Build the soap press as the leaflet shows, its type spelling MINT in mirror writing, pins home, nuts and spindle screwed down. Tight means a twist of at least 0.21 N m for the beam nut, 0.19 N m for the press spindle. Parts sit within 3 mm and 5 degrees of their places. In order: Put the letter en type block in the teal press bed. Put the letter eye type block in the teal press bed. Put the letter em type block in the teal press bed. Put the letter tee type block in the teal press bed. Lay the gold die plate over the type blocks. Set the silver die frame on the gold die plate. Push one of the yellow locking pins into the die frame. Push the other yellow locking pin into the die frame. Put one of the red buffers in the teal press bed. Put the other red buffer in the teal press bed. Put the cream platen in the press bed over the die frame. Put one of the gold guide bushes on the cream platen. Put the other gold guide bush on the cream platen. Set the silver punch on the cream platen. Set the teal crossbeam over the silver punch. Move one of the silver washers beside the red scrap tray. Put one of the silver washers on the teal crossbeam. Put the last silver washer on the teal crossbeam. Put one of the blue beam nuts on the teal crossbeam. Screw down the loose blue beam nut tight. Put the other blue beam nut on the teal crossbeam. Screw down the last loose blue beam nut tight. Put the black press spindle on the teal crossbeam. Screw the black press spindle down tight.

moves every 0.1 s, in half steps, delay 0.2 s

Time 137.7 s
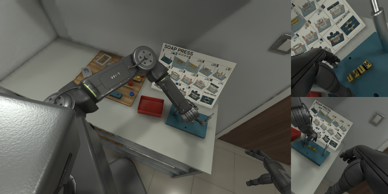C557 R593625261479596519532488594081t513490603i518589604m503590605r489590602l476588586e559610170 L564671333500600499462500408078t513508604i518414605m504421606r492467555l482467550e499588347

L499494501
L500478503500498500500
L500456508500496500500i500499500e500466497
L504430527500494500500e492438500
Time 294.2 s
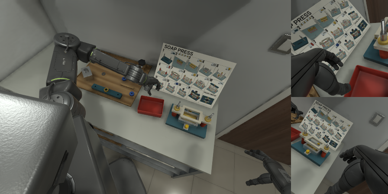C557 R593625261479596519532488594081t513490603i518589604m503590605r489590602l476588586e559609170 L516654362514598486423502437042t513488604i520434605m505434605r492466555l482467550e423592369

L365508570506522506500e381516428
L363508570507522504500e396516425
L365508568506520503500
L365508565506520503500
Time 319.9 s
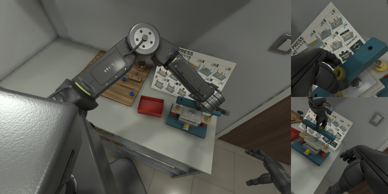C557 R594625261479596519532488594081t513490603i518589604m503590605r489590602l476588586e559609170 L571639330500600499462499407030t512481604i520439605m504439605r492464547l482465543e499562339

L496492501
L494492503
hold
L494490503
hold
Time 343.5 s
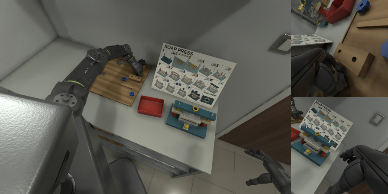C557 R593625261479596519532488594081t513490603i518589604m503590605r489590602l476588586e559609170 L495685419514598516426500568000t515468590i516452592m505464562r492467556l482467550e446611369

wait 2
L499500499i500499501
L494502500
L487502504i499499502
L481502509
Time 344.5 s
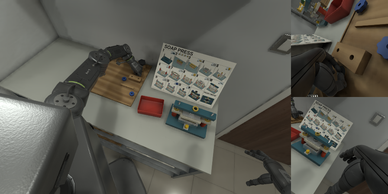C557 R593625261479596519532488594081t513490603i518589604m503590605r489590602l476588586e559609170 L493685420514598516426500568000t515468590i515452592m505464562r492467556l482467550e448613369

hold
hold
hold
hold
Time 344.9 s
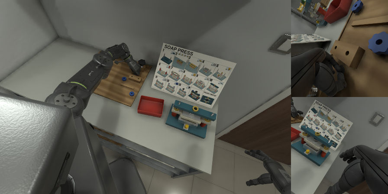C557 R593625261479596519532488594081t513490603i518589604m503590605r489590602l476588586e559609170 L490685422514598516426500568000t515468590i515452592m505464562r492467556l482467550e452615367

hold
L494484497500498500500t500503500i499497500
L492472497500496500500t499509500i498491500
L492464497500490500500t499514500i498485499
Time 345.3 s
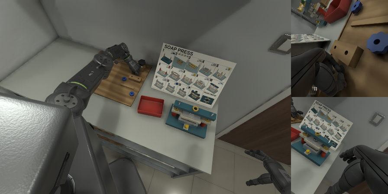C557 R593625261479596519532488594081t513490603i518589604m503590605r489590602l476588586e559609170 L490685423514598516426500568000t515468590i515452592m505464562r492467556l482467550e452615367

L493468496500486500500t499514501i498486499
L497486497500486500500t499510501
L501502501500490500500t500505500i500497500
L504508502500494500500
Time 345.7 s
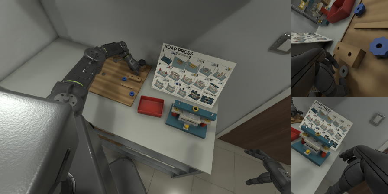C557 R593625262479596519532488594081t513490603i518589604m503590605r489590602l476588586e559609170 L489681423513598516424499565018t514481590i514438592m505464562r492467556l482467550e442609370

hold
hold
hold
L497498497
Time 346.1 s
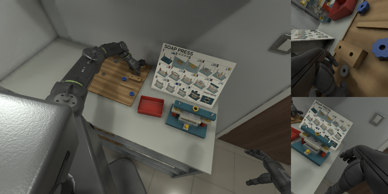C557 R593625261479596519532488594081t513490603i518589604m503590605r489590602l476588586e559609170 L489682423512598517421499561024t514486590i514435592m505464562r492467556l482467550e442609370

hold
hold
Lt500498500i500502500
L503502494
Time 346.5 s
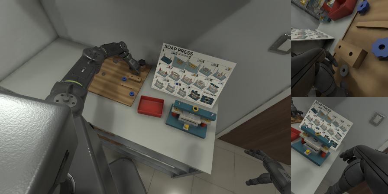C557 R593625261479596519532488594081t513490603i518589604m503590605r489590602l476588586e559609170 L489682423512598517421499561024t514486590i514435592m505464562r492467556l482467550e442610370

L504504493
L507506490i500502500r500499500
L507508490500500497500t500496500i501504499m500500498r500500498l500500498e500512494
L506508489t499501500i500501500m500499500r499500500l501500500e497514497
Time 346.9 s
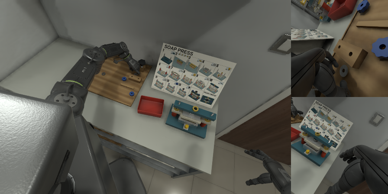C557 R593625261479596519532488594081t513490603i518589604m503590605r489590602l476588586e559609170 L489683423512598517421499561021t514484590i514437592m505464562r492467556l482467550e442610370

L504510490t500501500i500499500m500500501
L502512493t500501500m500500501r500500501l500500501
L500512494
L500510497
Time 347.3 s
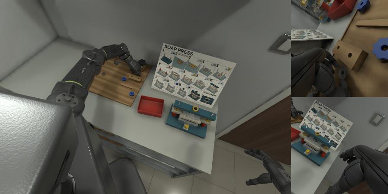C557 R593625261479596519532488594081t513490603i518589604m503590605r489590602l476588586e559609170 L491684422513598517421500561021t513484590i514438591m505463562r491467555l482467550e442611369

hold
hold
L497498497
hold
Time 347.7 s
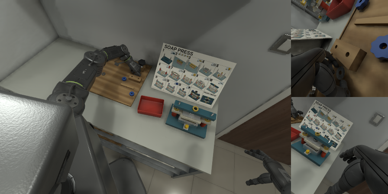C557 R593625261479596519532488594081t513490603i518589604m503590605r489590602l476588586e559609170 L491686422513598517421500561020t514483590i514438591m505463562r492467555l482467550e443613369

hold
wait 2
L500500497t500498500i500501500
Lt500495500i500505500
hold
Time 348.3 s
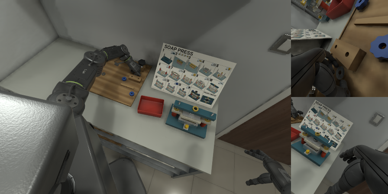C557 R593625261479596519532488594081t513490603i518589604m503590605r489590602l476588586e559609170 L491686422513598517421500561020t514483590i514438591m505463562r492467555l482467550e443613369

Li501505500
hold
Lt500501499i500502499
Lt500498499i500503499m500500497r500500498l500500498
L499500499l501500498
Lt501496499i501504499m500500497r500500497
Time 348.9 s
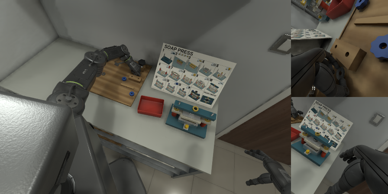C557 R593625261479596519532488594081t513490603i518589604m503590605r489590602l476588586e559609170 L491686422513598517421500561014t513480590i514443591m505463562r492467555l482467550e443613369

L499502499t501496499m500500497l501500498
Li501505499r500500498
L499500496m500500497r500500498l500500498
Lr500500498l500500498
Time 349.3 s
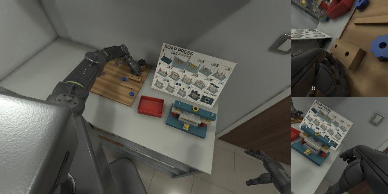C557 R593625261479596519532488594081t513490603i518589604m503590605r489590602l476588586e559609170 L491686422513598517421500561013t514479590i515443591m505463558r492467553l483467548e444613369

hold
L499502499m500499498r500499498l500499499
hold
hold
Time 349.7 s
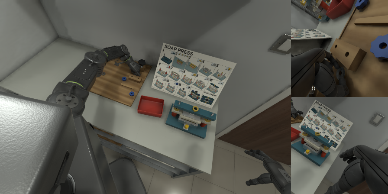C557 R593625261479596519532488594081t513490603i518589604m503590605r489590602l476588586e559609170 L491686422513598517421500561013t514479590i515443591m505463556r492467550l482467545e444613369

hold
Lr499499499l500499499
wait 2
L500488497
L499474496
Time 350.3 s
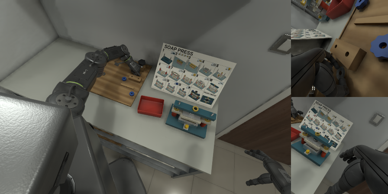C557 R593625261479596519532488594081t513490603i518589604m503590605r489590602l476588586e559609170 L491686422513598517421500561013t514479590i515443591m505462554r491465549l482465544e444614368

L499446496500498500500
L500418494
L506388492500496500500
L513368488500494500500
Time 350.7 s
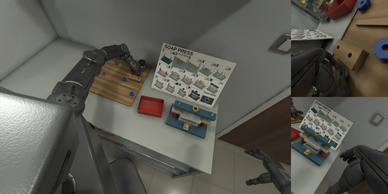C557 R593625262479596519532489594081t513490603i518589604m503590605r489590602l476588586e559609170 L491683422513598517421500561013t514479590i515444592m505462554r491465548l482465544e441611369

L526358481499492501500
L540360473496490501500
L560372459496486501500
L579390444494484503500
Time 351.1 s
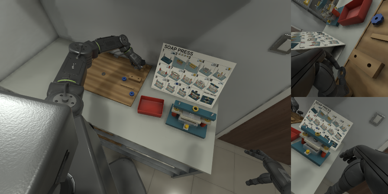C557 R593625261479596519532488594081t513490603i518589604m503590605r489590602l476588586e559609170 L493665421512598517419499559013t514478590i515444592m505462554r491465548l482465544e431601370

L601418432494478503500e510476504
L612442421494476503500e525484506
L617464414493470501500e531488506
L617478405493468501500
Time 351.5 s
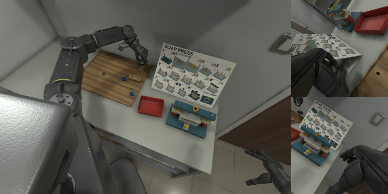C557 R593625261479596519532488594081t513490603i518589604m503590605r489590602l476588586e559609170 L504648413509598516414499552013t514478590i515444592m505462554r491465548l482465544e428596370

L610486398492462500500
L606488394492460500500t501496499i501505498r500499500
L602488389490456501500
L603484388492454500500
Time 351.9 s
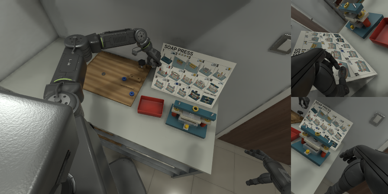C557 R593625261479596519532488594081t513490603i518589604m503590605r489590602l476588586e559609170 L522643400504599513407499537013t514478590i515444592m505462554r491465548l482465544e433594371

L603480385492452500500
L602480384490452498500e583488501
L600480382492452497500e591484497
L598484382492452497500
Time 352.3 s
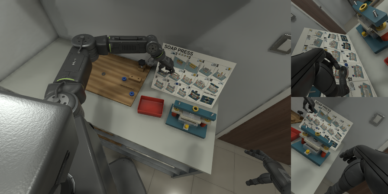C557 R593625261479596519532488594081t513490603i518589604m503590605r489590602l476588586e559609170 L538642383500600509401499513013t515478591i515445592m505462554r491464548l482465544e441594372

L596488383493454498500t499497499i500503499
L598492385493454498500i500502500
L494498503500502500500t499502501i499498502m500501508r500502507l500502506
L464500537t500499500i500500501m500501507r500502506
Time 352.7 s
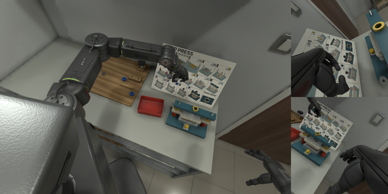C557 R593625261479596519532488594081t513490603i518589604m503590605r489590602l476588586e559609170 L553639364498600505401499488006t515474589i516449590m505462554r491464548l482465544e456592371

Lt500497500i500502500m500501503r500501502l500501502
Lm500500497r500500498l501500498
Lt500497499m500500497
Lt500502501i499496501m500500502r500500502l500500502
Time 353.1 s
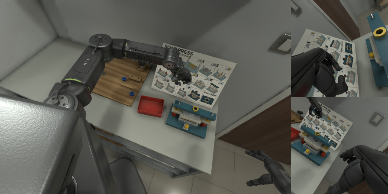C557 R593625261479596519532488594081t513490603i518589604m503590605r489590602l476588586e559609170 L554639364498600505401499488004t514473590i515449591m505464560r491466554l482467549e456592371

L490500504500496500500t500503501m500500505r500501502l500501502
L469502513500492500500r500500502l500501502
L436510525500488500500r500500502l500500501
L406522537500486500500
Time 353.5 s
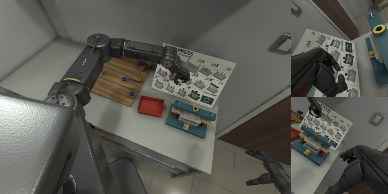C557 R594625261479596519532488594081t513490603i518589604m503590605r489590602l476588586e559609170 L553639365498600505401499489005t514473590i515448591m505464560r492467554l482467549e455592371

L383534545499486499500
L371540551499484499500
L367542555497484500500
L367538558499484501500t500501500i500499500
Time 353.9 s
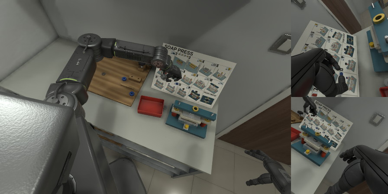C557 R593625261479596519532488594081t513490603i518589604m503590605r489590602l476588586e559609170 L541642370498600505402499482007t514474590i515447592m505464562r492467555l482467550e444593372

L368536559499482501500t499507501i499494500
L367536558499480501500t499511501i499489500
L366534559500478500500t499510501
L364534558500478500500
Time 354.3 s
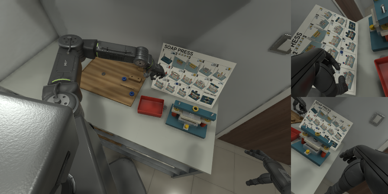C557 R593625261479596519532488594081t513490603i518589604m503590605r489590602l476588586e559609170 L521649379498600504404500473009t514476591i514445592m505464562r492467555l482467550e424594370

L361530558499476499500t500502499
Re501500504 L360528556499474499500e411488450
L359526555499472499500e416490447
L357526553497470500500e423492446
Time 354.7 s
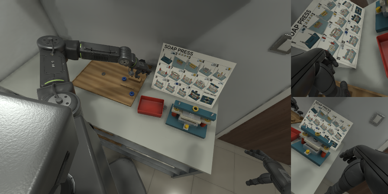C557 R593625261479596519532488594081t513490603i518589604m503590605r489590602l476588586e559609170 L500654389499600503407500462024t513486591i514435592m505464562r492467555l482467550e408591364

L359530555499470501500
L361534555499470501500
L366538556500470500500
L366542556500470500500
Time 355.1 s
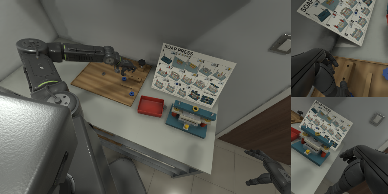C557 R593625261479596519532488594081t513490603i518589604m503590605r489590602l476588586e559610171 L478658398499600502414500448024t514486590i514435592m505464562r492467555l482467550e395590355

L368546559500472500500e472500474
L368554562500472500500e482502481
L374558562500474500500e492516494
L378560561501476499500
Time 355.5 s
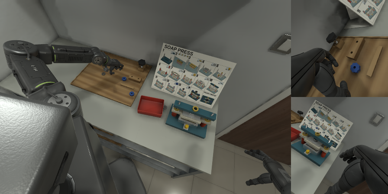C557 R593625261479596519532488594081t513490603i518589604m503590605r489590602l476588586e559610171 L458665407499600501424500436024t514486590i514435592m505464562r492467555l482467550e389588350

L393558555501478499500
L408556549501482499500
L431548538501486501500
L454538527501490501500
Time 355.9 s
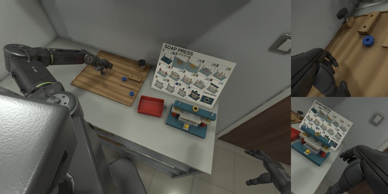C557 R593625261479596519532488594081t513490603i518589604m503590605r489590602l476588586e559609171 L439674417500600500433500426024t514486590i514435592m505464562r492467555l482467550e387591349

L473526515
hold
hold
L497500500
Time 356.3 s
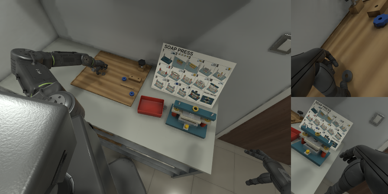C557 R593625261479596519532488594081t513490603i518589604m503590605r489590602l476588586e559609171 L430681422500600500438500422024t514486590i514435592m505464562r492467555l482467550e389596350

hold
hold
L504506493500498500500
L509514489499498499500
L510518490
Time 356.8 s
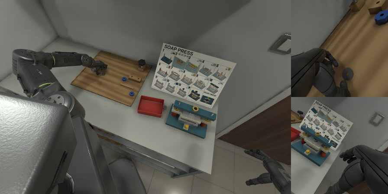C557 R593625261479596519532488594081t513490603i518589604m503590605r489590602l476588586e559609171 L430682423500600500438500422024t514486590i514435592m505464562r492467555l482467550e389597350

L507518493
L503512497
hold
hold
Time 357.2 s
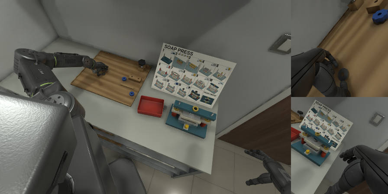C557 R593625261479596519532488594081t513490603i518589604m503590605r489590602l476588586e559609171 L431685422500600500439500421024t514486590i514435592m505464562r492467555l482467550e390597351

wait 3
L500500497
Lt500495500i500506500
Lt501489500i501511500
Lt500497500i500502499
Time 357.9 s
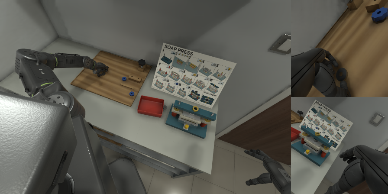C557 R593625261479596519532488594081t513490603i518589604m503590605r489590602l476588586e559609171 L431686422500600500439500421024t514486590i514436592m505464562r492467555l482467550e390597351

Lt500497499i500502498m500500498r500500498l501499498
L499500499i500502498m500500497
Lt500498499r500500497l501500498
L499500499t500497500i500503500m500500497l500500498
